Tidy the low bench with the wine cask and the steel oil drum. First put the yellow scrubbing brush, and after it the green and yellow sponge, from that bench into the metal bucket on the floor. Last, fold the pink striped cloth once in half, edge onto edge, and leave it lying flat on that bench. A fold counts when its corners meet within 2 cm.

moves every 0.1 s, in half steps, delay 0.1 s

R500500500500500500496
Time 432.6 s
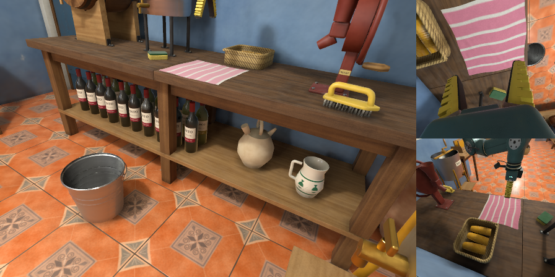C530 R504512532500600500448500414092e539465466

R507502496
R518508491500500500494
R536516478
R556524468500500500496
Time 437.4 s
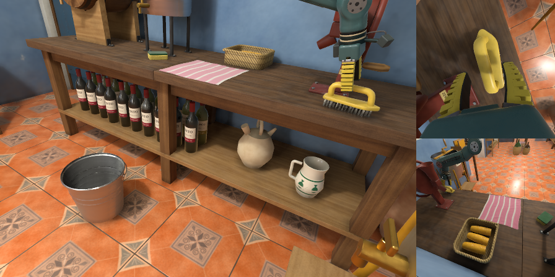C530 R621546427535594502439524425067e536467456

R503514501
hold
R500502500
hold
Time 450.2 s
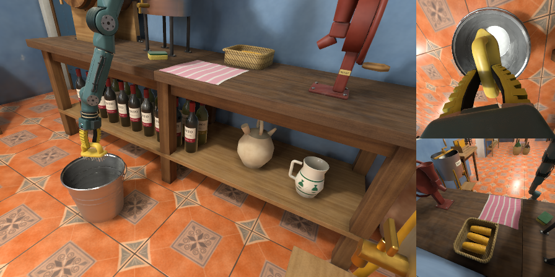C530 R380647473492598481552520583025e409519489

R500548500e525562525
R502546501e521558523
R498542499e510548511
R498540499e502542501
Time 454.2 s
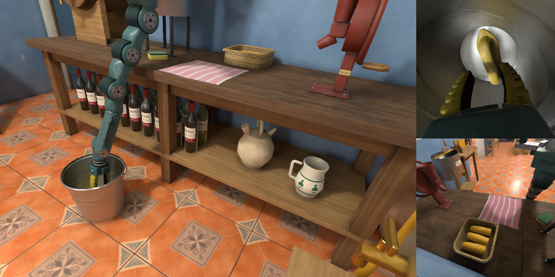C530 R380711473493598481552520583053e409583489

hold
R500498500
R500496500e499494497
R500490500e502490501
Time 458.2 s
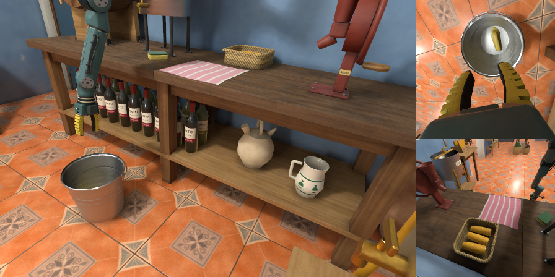C530 R380628473493598481552520583053e406501486

R500456500e500456500
R498460499e504462505
R500466500e513472513
R500472500e518480516
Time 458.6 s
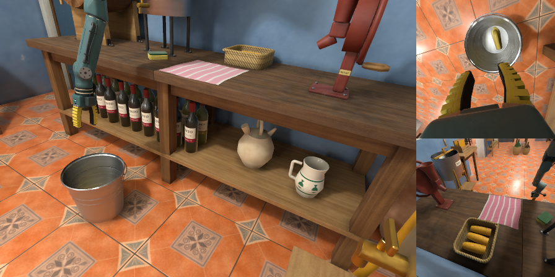C530 R380620473493598481552520583053e406491487

R502480501e511484509
R500486500e502488501
Re498492499
R500498500
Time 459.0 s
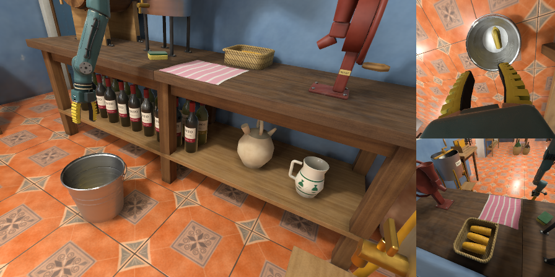C530 R380615473493598481552520583053e409488489

hold
hold
hold
R499500502500498500500
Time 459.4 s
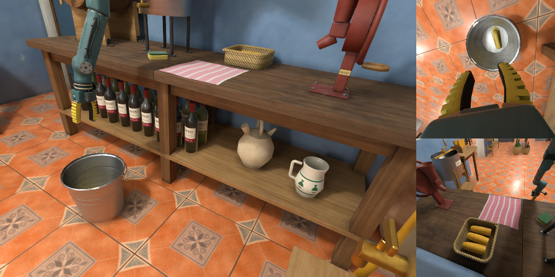C530 R380615473493598481552520583053e409487489

R496502502501496498500
R493502507504492498500
R488502516504486498500
R483502523507480497500
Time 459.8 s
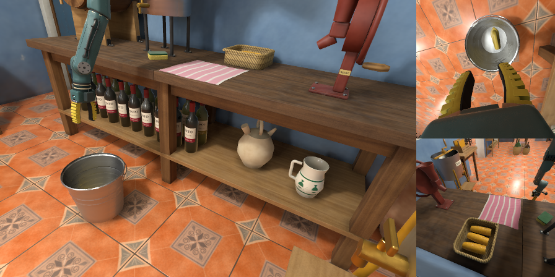C530 R379616474495598483548518586053e409489490

R482498533510476495500e521524546
R483490542510474495500e521520546
R479478548510474495500e525518546
R486470557513476494500e535518550
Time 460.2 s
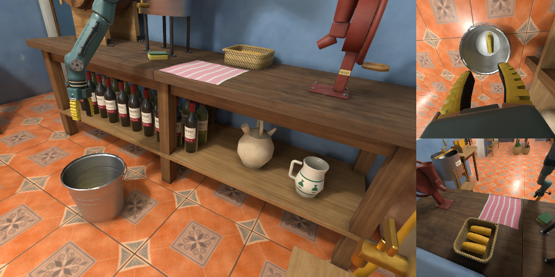C530 R375614482501599488532511594053e413493499

R492466561513478494500
R493462560512480496500
R495462553510482495500
R498468541510486495500
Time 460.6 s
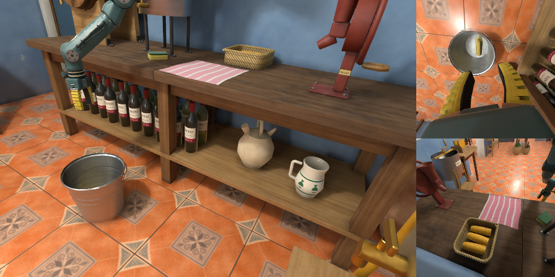C530 R373606495506600498516501599053e421497509

R499478528507492497500
R500488514
hold
hold
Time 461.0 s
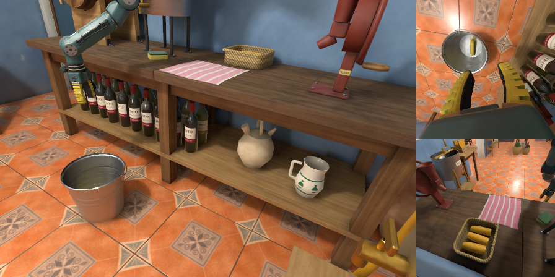C530 R373602500508600501511498599053e426498513

hold
hold
hold
R503500499
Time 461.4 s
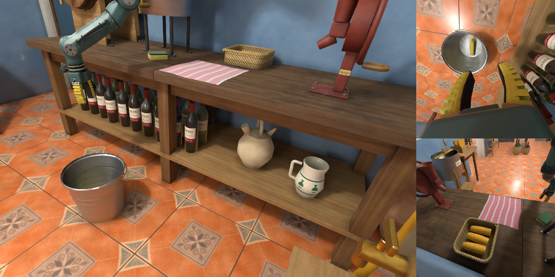C530 R373602500508600501511498599053e425498513

Re493494496
hold
Re490494496
Re490494496
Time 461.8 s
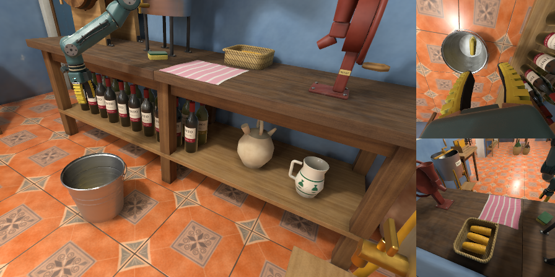C530 R373602500508600501511498599053e426498513

hold
hold
R500488504503496499504
R498472511504494498508
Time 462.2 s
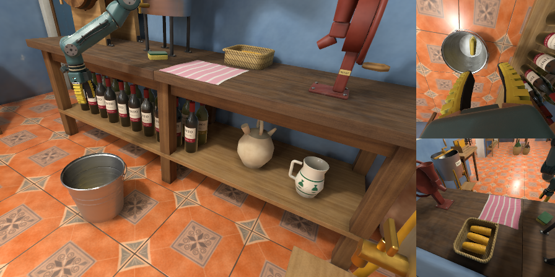C530 R373602500508600502511497599053e426498513

R499450521508490495500
R502432534509486494505
R507416545511484493500
R513406558515484491504
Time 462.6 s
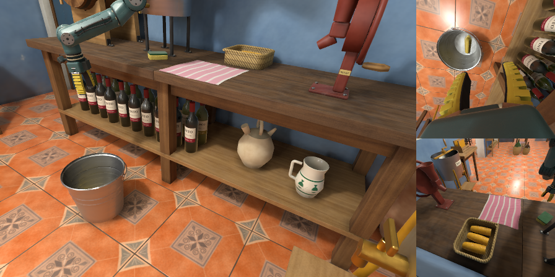C530 R373590506511599507502492600067e431499516

R521404565515484488500
R529408570516486486506
R538414575515488483500
R546418578516490482507
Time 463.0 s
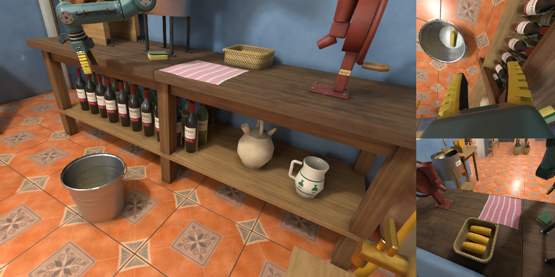C530 R379569520517597519489483598078e440498521

R555426582515492479500
R563436580514494478507
R562450574512494477500
R560462566510494476500
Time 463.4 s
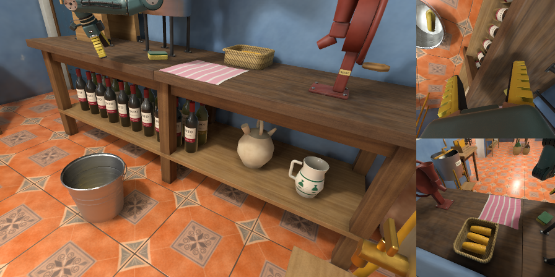C530 R391554536529591529481476595092e448497522

R564470564510494473500
R580476569508492468500
R595482571506488461500
R604488567501486456500
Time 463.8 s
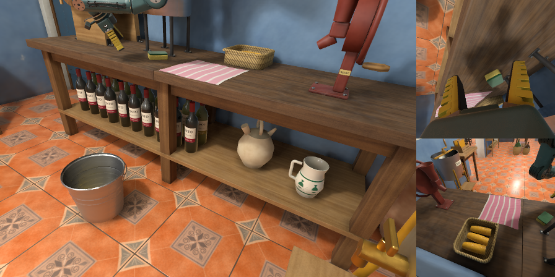C530 R406548551545582535471477593092e453495521

R602496559498486454500
R594500549496484453500
R578502537495484459500
R556502523496488469500
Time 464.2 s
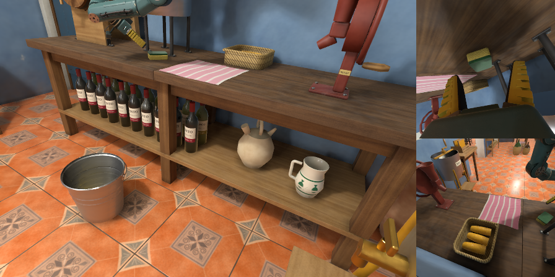C530 R427547562565566538456492589092e458493517

R535502512498492480500
R516500505499496490500
hold
hold
